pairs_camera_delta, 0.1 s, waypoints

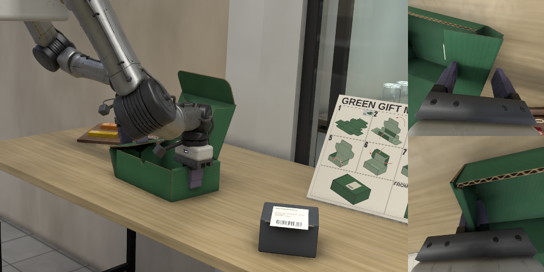R -30 120 1580, -4 97 24, -67 -20 72, 8. L -203 9 1753, 12 99 5, -66 4 75, 69. Base. Camera 532, 4 -97 -24

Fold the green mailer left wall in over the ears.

R: position x=-1 y=+0 z=+1 rotation rx=+0.0 ry=+0.0 rz=+0.1 grip=-8 | L: position x=+18 y=+17 z=-17 rotation rx=+5.3 ry=-0.9 rz=+4.6 grip=-9 | base forward=+0 left=+0 turn_left=+0.0
